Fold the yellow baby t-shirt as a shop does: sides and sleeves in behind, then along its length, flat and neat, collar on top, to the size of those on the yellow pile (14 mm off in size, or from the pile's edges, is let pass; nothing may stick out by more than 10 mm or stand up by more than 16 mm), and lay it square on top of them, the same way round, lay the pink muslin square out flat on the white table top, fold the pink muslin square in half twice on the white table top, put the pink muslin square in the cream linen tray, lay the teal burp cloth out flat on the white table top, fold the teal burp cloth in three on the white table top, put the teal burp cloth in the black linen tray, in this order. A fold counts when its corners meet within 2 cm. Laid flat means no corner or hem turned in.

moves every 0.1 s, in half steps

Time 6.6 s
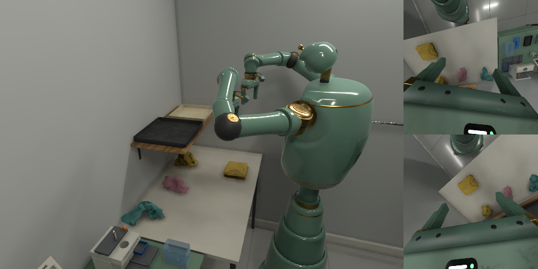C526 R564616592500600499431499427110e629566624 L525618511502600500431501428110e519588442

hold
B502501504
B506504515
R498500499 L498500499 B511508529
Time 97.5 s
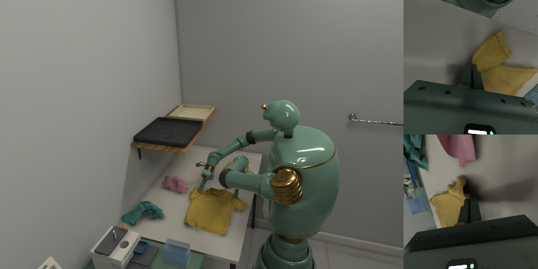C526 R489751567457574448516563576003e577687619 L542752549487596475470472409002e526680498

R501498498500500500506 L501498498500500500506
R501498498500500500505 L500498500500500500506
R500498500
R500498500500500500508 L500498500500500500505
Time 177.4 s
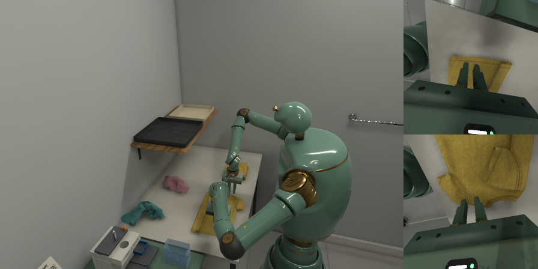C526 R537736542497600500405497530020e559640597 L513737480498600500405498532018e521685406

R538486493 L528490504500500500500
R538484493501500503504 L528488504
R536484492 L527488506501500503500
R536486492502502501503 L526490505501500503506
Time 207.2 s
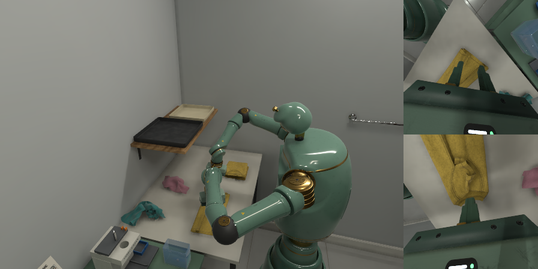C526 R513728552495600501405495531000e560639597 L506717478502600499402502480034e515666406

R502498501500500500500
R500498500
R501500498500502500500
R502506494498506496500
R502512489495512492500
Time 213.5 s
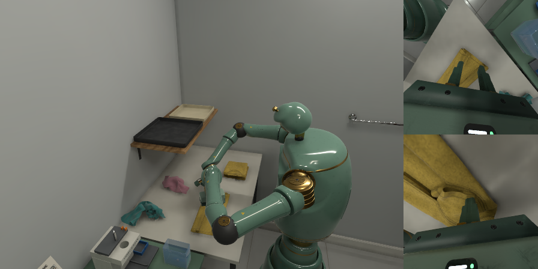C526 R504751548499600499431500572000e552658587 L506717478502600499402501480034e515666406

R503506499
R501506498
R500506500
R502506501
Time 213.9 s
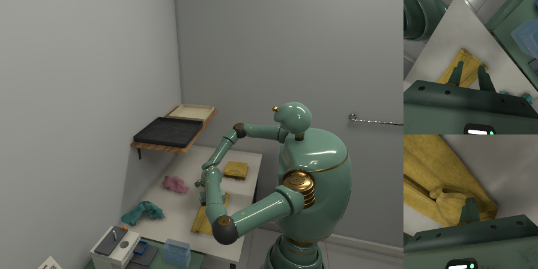C526 R505753548499600500431499572000e552659587 L506717478502600499402501480034e515666406

R502508501
R502508501
R500500500
hold
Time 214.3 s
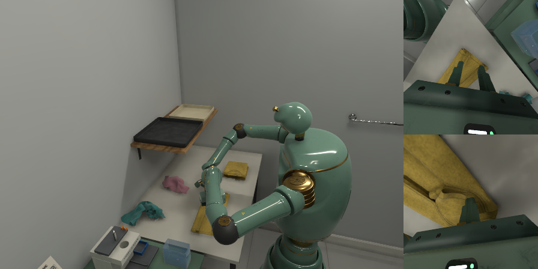C526 R504753548499600500431499572000e552659587 L506717478502600499402501480034e515666406

R503500499
R503500499
hold
hold
hold
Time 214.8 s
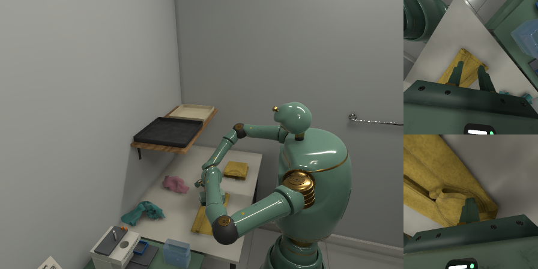C526 R505753548499600500431499572000e552659587 L506717478502600499402501480034e515666406

R503494499
R503486499
R501478498500498500500
R499472497
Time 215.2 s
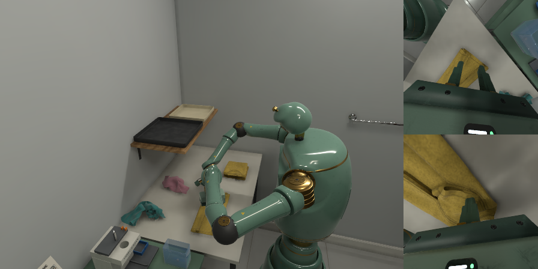C526 R505750548499600500430499572000e552657587 L506717479502600499402502480034e515666406

R500472496
R502474497498500499500
R501478498
R502484497
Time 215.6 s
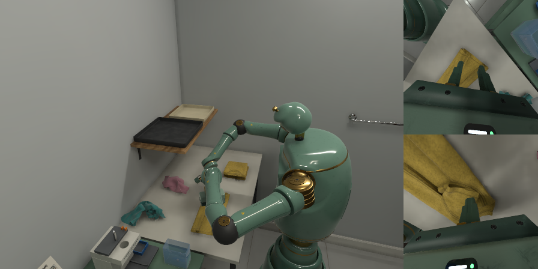C526 R505745547499600499430500572000e552654588 L506717478502600499402501480034e515666406

R502490489
R504494479
R505496467
R507496459
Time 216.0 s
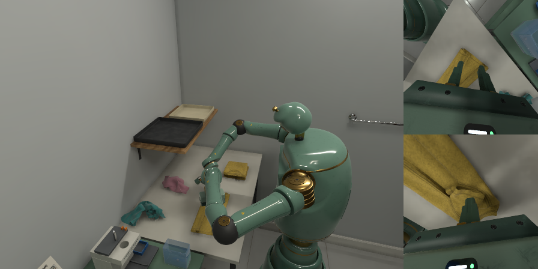C526 R506744542499600499430500572000e551653586 L506717479502600499402501480034e515666406

R509496456
R509496456
R508498462
R506500473
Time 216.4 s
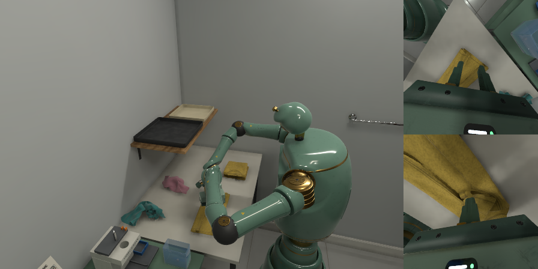C526 R507743534499600500430500572000e549653581 L506717478502600499402501480034e515666406

R504502486
R502508494
R502514497
R503520499
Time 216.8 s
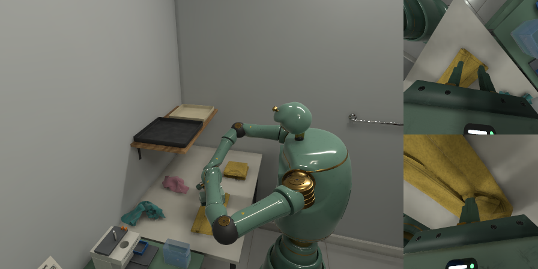C526 R508746532499600499430500572000e549654580 L506717479502600499402501480034e515666406

R503522499
R501522498
R501518498
R503514499
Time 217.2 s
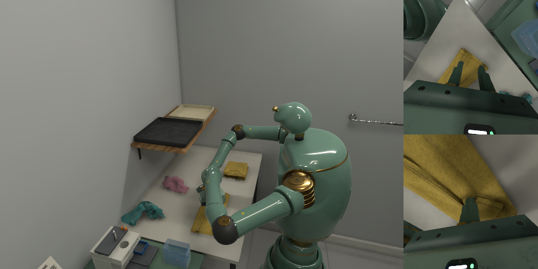C526 R508750532499600499430500572000e548658579 L506717478502600499402501480034e515666406

hold
hold
R500500500
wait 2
R500502500
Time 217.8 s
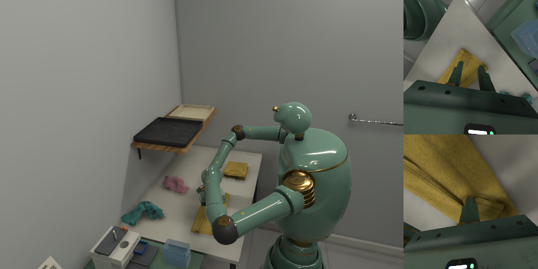C526 R508751532499600499430500572000e548658579 L506717478502600499402501480034e515666406

R500504500
R503506499
R503506499
R502506501
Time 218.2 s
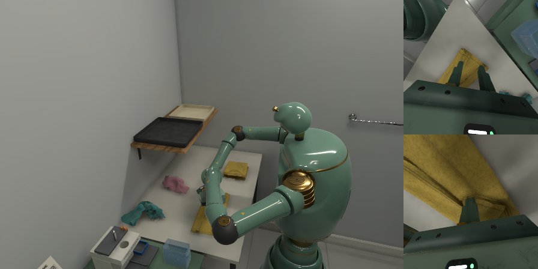C526 R508752532499600499430500572000e548659578 L506717478502600499402501480034e515666406

R500506500
R500508500
R501508498
R500508500
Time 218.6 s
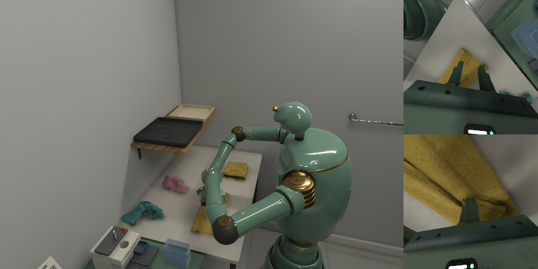C526 R508753532499600500430500572000e548660578 L506717478502600499402501480034e515666406

R500500500
hold
hold
hold
hold
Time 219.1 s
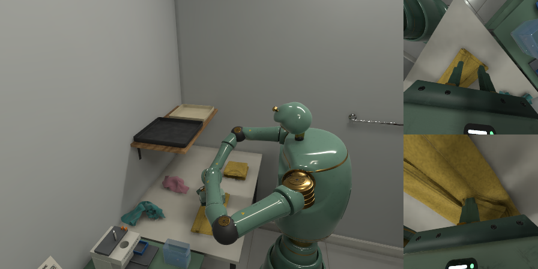C526 R508753532499600500430500572000e548660578 L506717478502600499402501480034e515666406

hold
R502492501500502500500
R502484501
R500478500500504500500
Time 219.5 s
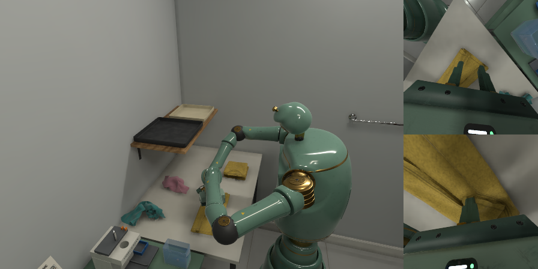C526 R508751532499600500431500573000e548659578 L506717478502600499402502480034e515666406

R500474500500506500500
R502472501499506502500
R502470501499506502500
R502470501500508500500
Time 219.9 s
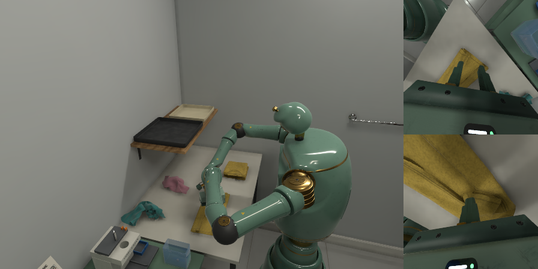C526 R508745532498600499435499576000e549655580 L506717479502600499402501480034e515666406

R502470501500508500500
R502472501500508500500
R502474504502510501514
R501478506502512501508
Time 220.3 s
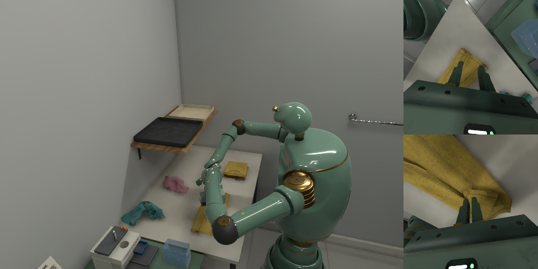C526 R508740533498600500440499580014e550651582 L506717478502600499402502480034e515666406

R500482507501514503505
R499482509500518504500
R498482511501520506512
R497482512501522506500
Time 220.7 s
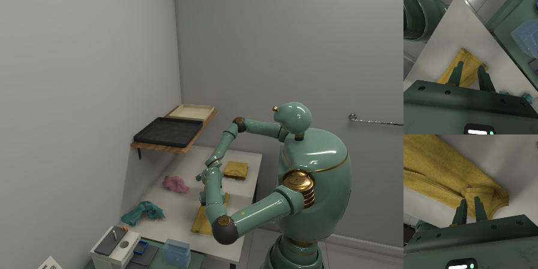C526 R508736534495600501450497586018e551648584 L506717479502600499402502480034e515666406

R499484513501524506506
R499486513501522506500
R500488512501520506506
R498490511501518503500
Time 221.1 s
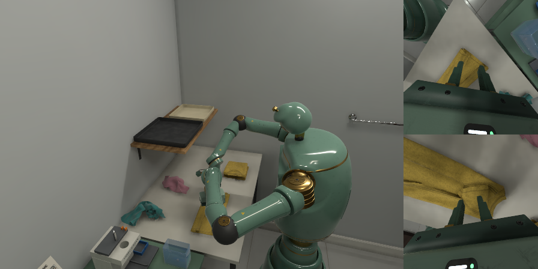C526 R507733537491600503467494594030e552646586 L506717478502600499402502480034e515666406

R500492507501514503500
R500494504
hold
hold
hold
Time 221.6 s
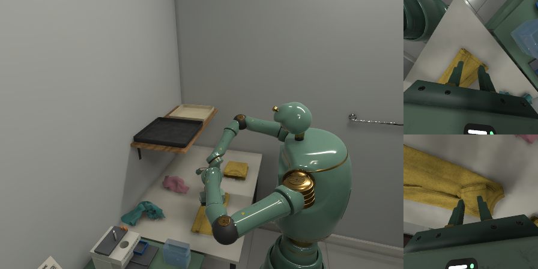C526 R507732538490599503471494595030e552645587 L506717478502600499402501480034e515666406

R504498498500494500500 L497500501500508500500
R505498496501486498500 L494500501500516500500
R506498494499482497500 L492500502500520500500
R506498494499480497500 L490500501500522500500
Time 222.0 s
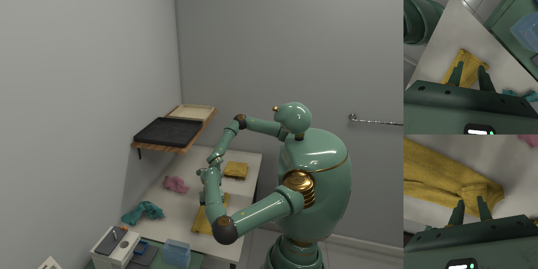C526 R507732538491600503465494593030e552645587 L505717479502600499401502487034e514667407

R509498494501478498500 L489500502500526500500
R509498494501476498500 L489500502500528500500
R507498493499474497500 L487500501502530501500
R509496494499472497500 L486502503502530501500
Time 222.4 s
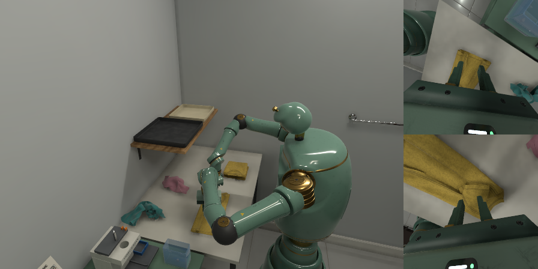C526 R509732536492600502449494586030e552644587 L503718479502600498400502507034e514668407

R510496492501470498500 L484502502499532502500
R510496492501470498500 L484500502499534502500
R510498492499470497500 L484500502500534500500
R510496492500470496500 L484502502500534500500
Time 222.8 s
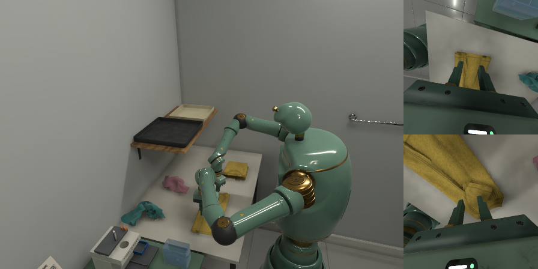C526 R511731535493600500430495571030e552644586 L499718479501600498406502534034e514670409

R510496492500468496500 L486502503500536500500
R508496491501468498500 L486502503502536501500
R509498489501468498500 L486502503502536501500
R511498490499468497500 L486502503499534502500
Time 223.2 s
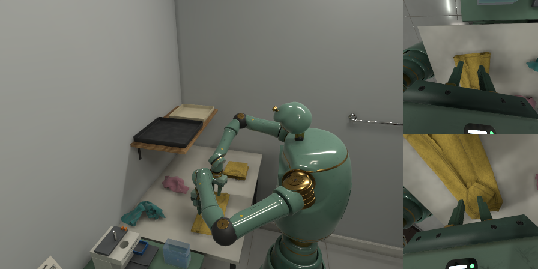C526 R512731533495600500416496555030e552643585 L496719480501600499417501555034e514672410

R510498492500468496500 L486502503499532502500
R508498491500468496500 L486502503500532500500
R509498489499468497500 L486502503500532500500e502518508
R509500489501468498500 L488504504502530501504
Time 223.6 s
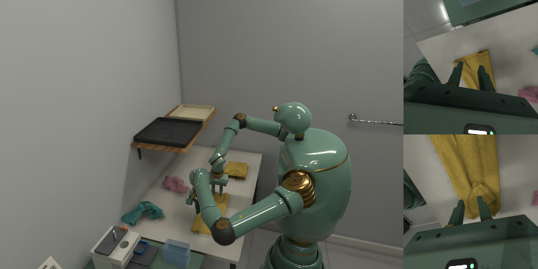C526 R514731531498600499406499533030e551642584 L493719480500600498433502574034e514674412

R508500491503468499500 L491504503502530501500
R508500488502468501500 L491504503501530498500
R507500485502468501500 L490506505502530497500
R508500484502466501500 L490508508504532498500
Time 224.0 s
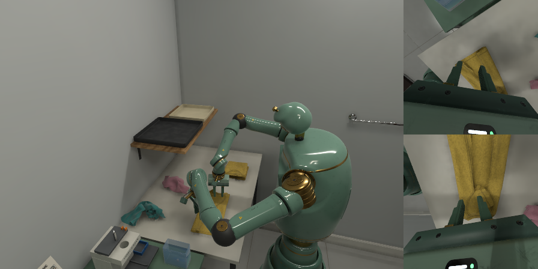C526 R516731528498600500400498506030e550641581 L490721481501600499453501588038e514677414

R506500483502464501500 L491510506503532499500
R507500481502464501500 L490510505501532498503
R506502480502464501500 L488510507502534497500
R507502478503462502506 L490514508504534498494
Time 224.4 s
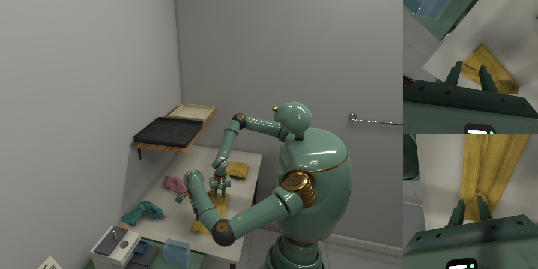C526 R517731525498600501402498483030e549641578 L488723482503600500473500596041e514680417

R507502478503462502500 L492516509504534498500
R506502476502462501500 L492514509503532499500
R505502474501464503500 L492514509501530498500
R505504474501464503500 L491516506501530498500
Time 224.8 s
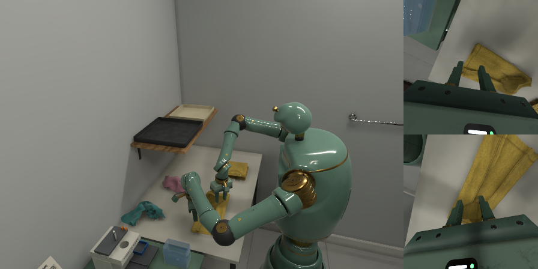C526 R519732519496600502412497453036e548640574 L486726484505600501501499600035e515684420

R505504474502464501500 L491516506504528498500
R504504472502466501500 L494516506503526499500
R501502472502468501500 L496516507501524498500
R499502473502470501500 L496516507501520498500
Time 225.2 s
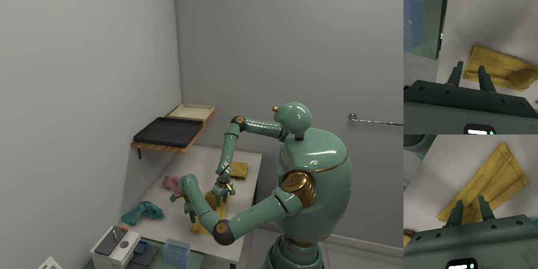C526 R519733514494600502425497434036e547641569 L484730485507600502519497598035e515687423

R499504473502472501500 L497516505501516498500
R500504471501474503500 L497514505502514501500
R497504472501476503500 L498514503502510501500
R494504472502480501500 L500512504500506500500e506516509
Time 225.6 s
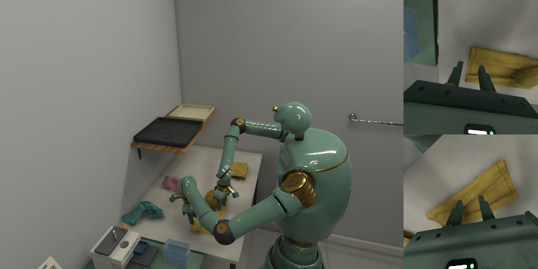C526 R519734508493600502440497420036e546641563 L483733486508600502530496595035e516689425

R493508470503482499500 L501514503
R492508468504484500500 L502514501
R492510464504484500500 L502514501
R490514460504486500500 L503514502
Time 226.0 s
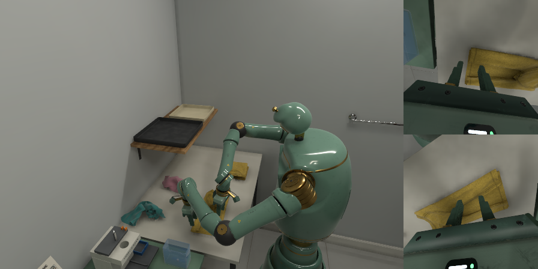C526 R517736501493600504452500412036e545644555 L483737487509600501532496595035e517692427

R488516456503486499500e497534460 L503516502
R488516456503486499500e498544463 L501516503
R488516456504488500500e501544462 L501514503
R488516456504488500500e502542461 L501512503
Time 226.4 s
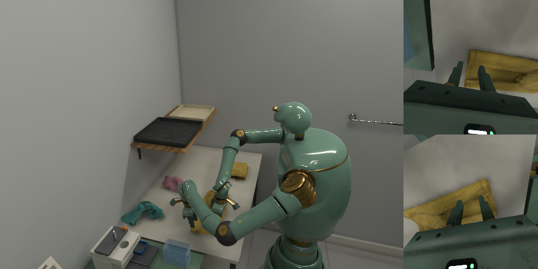C526 R514740492493600506461503408036e544652546 L483740487509600501532496595035e518693428

R488514459502490501500e504540464 L502512501
R488512466502492501500e506538468 L502512501
R491510473502492501500e508538477 L502508501
R495510478502494501500e506540483 L502506501
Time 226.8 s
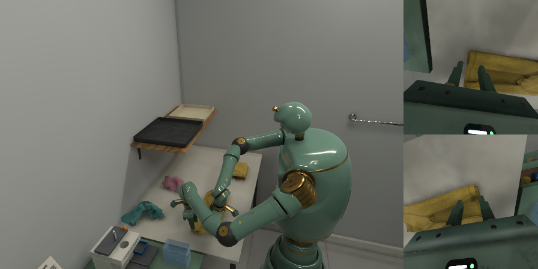C526 R511743484493599507468505405036e546661539 L483743488509600501532496595035e519695428

L500502500
hold
R500498500
hold
L502500501
